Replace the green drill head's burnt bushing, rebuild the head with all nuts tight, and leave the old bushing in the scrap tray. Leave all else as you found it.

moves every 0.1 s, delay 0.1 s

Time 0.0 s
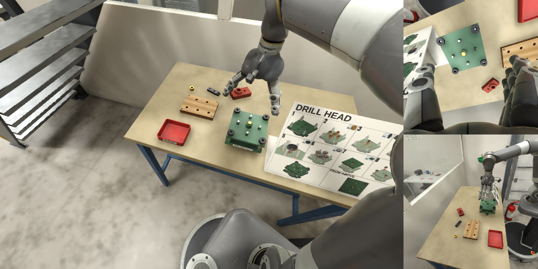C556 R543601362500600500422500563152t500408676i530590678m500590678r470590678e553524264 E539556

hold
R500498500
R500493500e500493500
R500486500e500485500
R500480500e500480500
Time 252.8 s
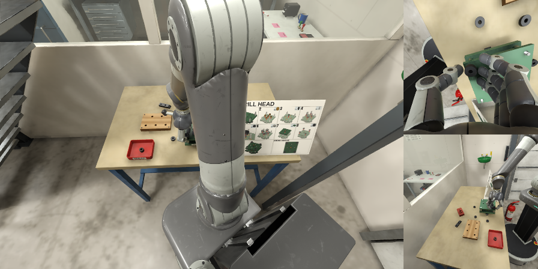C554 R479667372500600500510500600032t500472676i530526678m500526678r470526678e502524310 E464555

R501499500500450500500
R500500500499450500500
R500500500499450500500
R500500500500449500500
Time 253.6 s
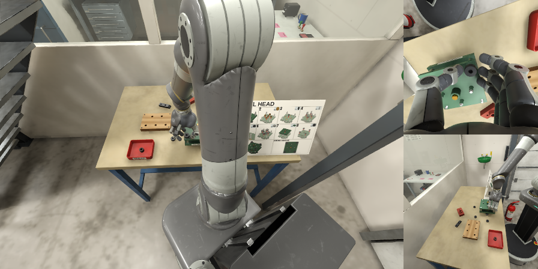C554 R479667371500600500400500501032t500472676i530526678m500526678r470526678e507525311 E464555

R501500500499449500500
R500500500499449500500
R500500500500450500500
R500500500500450500500t500506500i500495500m500496500r500495500
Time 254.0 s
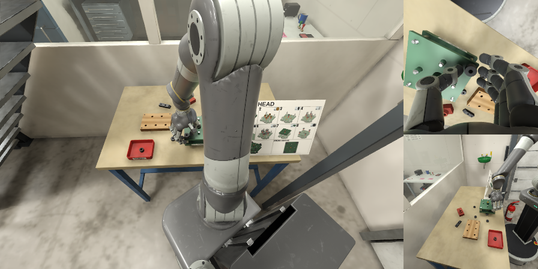C554 R479667371500600500422500437032t500472676i530526678m500526678r470526678e509525312 E464555

R500500500500449500500
R500500500500459500500m500496500r500495500
R500500500500480500500t500501500i500497500m500499500r500497500
R500500499500505500500t500504498i500499499m500498499r500499499
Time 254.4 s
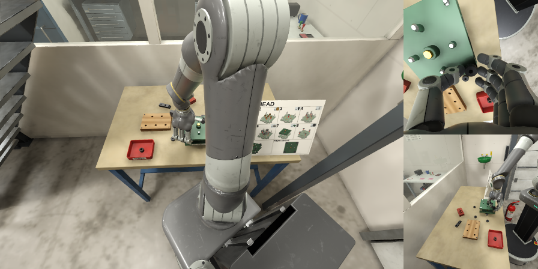C554 R479667372500600500478500403025t500475676i530521678m500524678r470521678e510525313 E464555

R500500500500529500500t500509497i500497499m500496499r500498499
R500500500500545500500t500513495i500496498m500494498r500496498
R500500499500550500500t500511496
R499499499500550500500t500511496i500497499m500493498r500496499
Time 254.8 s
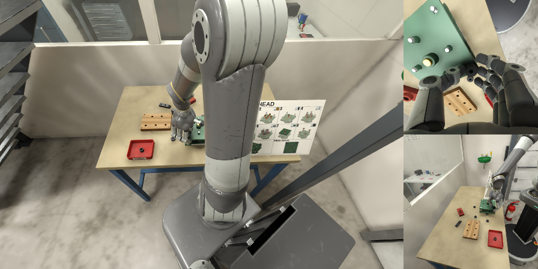C554 R479667372500600500434500425023t500478675i530518677m500524678r470518677e508525312 E464555

R499499499500549500500r500498500
R499500499500549500500
R499499499500550500500m500492498
R498499499500550500500
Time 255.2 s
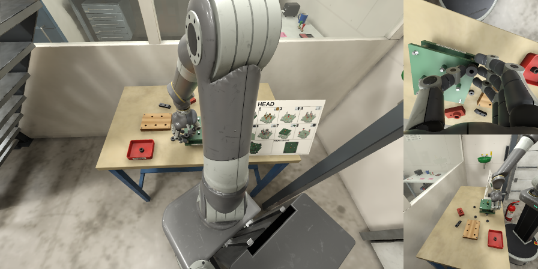C554 R479667372500600500400500490023t500478675i530516676m500524678r470516676e506525312 E464555

R498500500500549500500
R498499500501549500500
R498499500501550500500
R499499501500550500500
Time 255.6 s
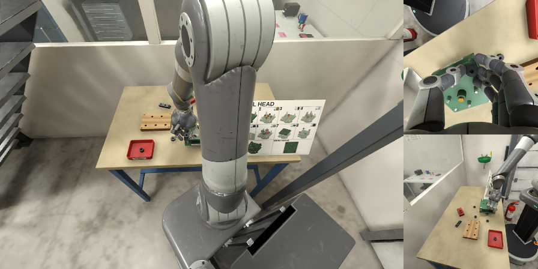C554 R479667371500600500428500569023t500478675i530516676m500524678r470516676e505524311 E464555

R499499501500549500500t500510497
R499499501500549500500
R499499502500550500500
R499500502500550500500m500491498r500499500
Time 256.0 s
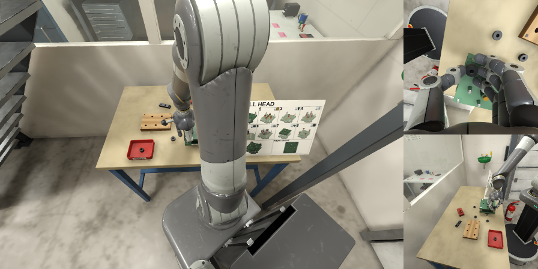C554 R479667371500600499486501599023t500478676i530516676m500524678r470516676e503524310 E464555

R499500502501550500500
R500499502501549500500
R500499502500549500500i500499500
R500500502500550500500m500491497
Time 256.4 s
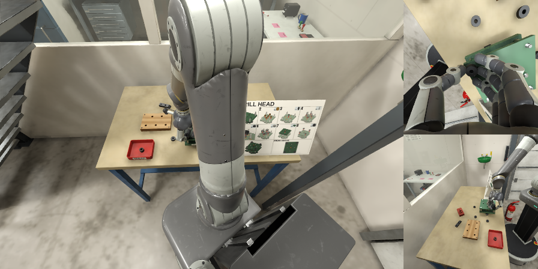C554 R479667371500600500565500576023t500478676i530516676m500524678r470515676e501524309 E464555

R501500501500550500500
R501500501500550500500t500509497m500492497r500501500
R501500501500549499500i500501500
R501499501500549499500t500508497i500501501m500492498
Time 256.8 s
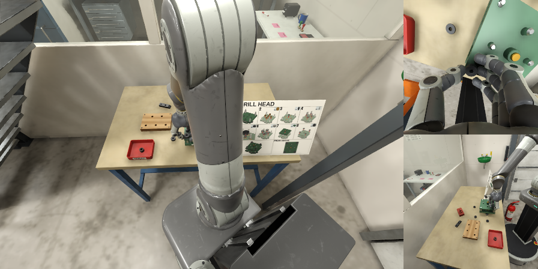C554 R478667371500600500600500510023t500478676i530515676m500524678r470515676e499525309 E464555

R502500500500550500500t500509497
R502500500500550500500
R502500500500549500500i500499500
R501500499500549500500
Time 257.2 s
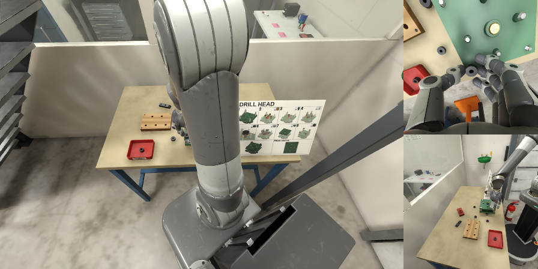C554 R478667372500600499584500446023t500478676i530516677m500524678r470516676e497525308 E464555

R501500499500550499500t500508497e499500498
R501500499500550499500t500506498i500501500m500493498r500501500
R501500499500537500500t500503499i500501500m500497499
R501500499500516500500t500499500m500501500r500501500
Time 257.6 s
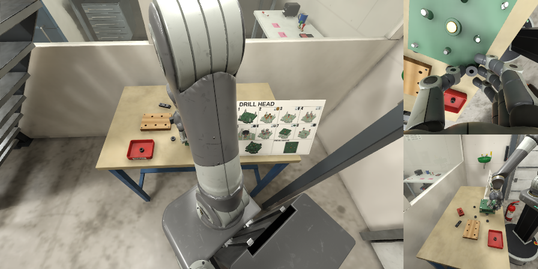C554 R479667372500600500526500403023t500478676i530516677m500524678r470516676e496525307 E464555

Rt500498500i500501500m500502500r500501500
Rt500497500i500503500m500503500r500503500
R500500499t500497500i500504500m500504500r500504500
Rt500497500i500504500m500502500r500504500
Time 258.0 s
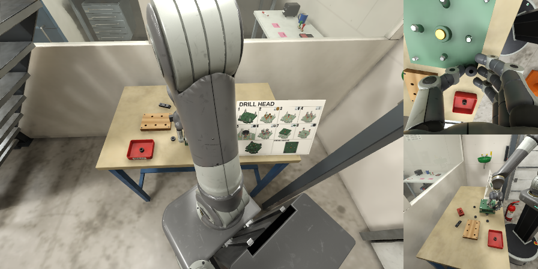C554 R479667372500600500519500402029t500474676i530518677m500527678r470519676e496525307 E464555

Rt500497500m500499500
R500500500500487500500m500499500
R500500500500466500500m500499500
R500500500500453500500
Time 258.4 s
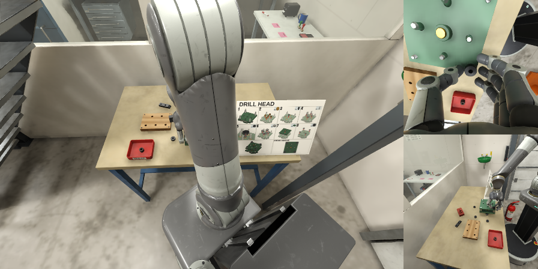C554 R479667371500600500542500409032t500472676i530521677m500527678r470521676e497525308 E464555

R500500500500449500500
R500500500500449500500
R500500500500449500500i500503501r500502501
R500500500500449500500
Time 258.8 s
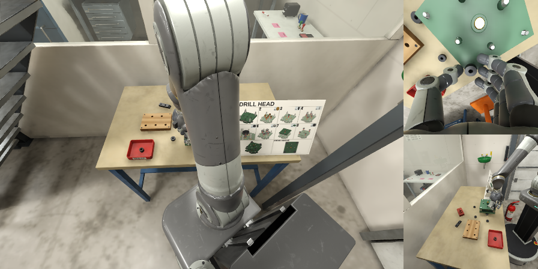C554 R479667371500600500594500466032t500472676i530521677m500527678r470522677e499524308 E464555

R500500500500450500500
R500500500499450500500r500501500
R500500501499449500500i500501500
R500500501500449500500i500501500r500501500
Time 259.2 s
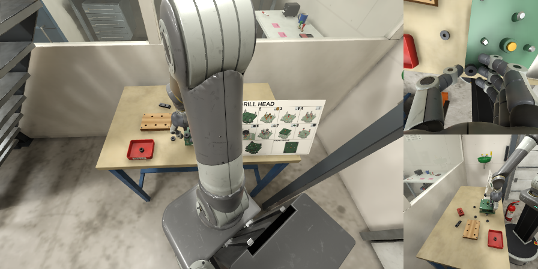C554 R479667371501600500594500533032t500472676i530523678m500527678r470523677e500525309 E464555

R500500500500449501500
R500500499500449501500
R500500500500450500500
R500500500500450500500
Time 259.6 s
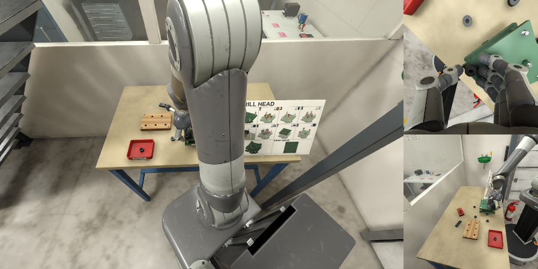C554 R479667371500600500543500590032t500472676i530524678m500527678r470524677e502524309 E464555

R500500500500450500500r500501500
R501500500500449500500
R500500500499449500500i500501500
R500500500499450500500r500501501
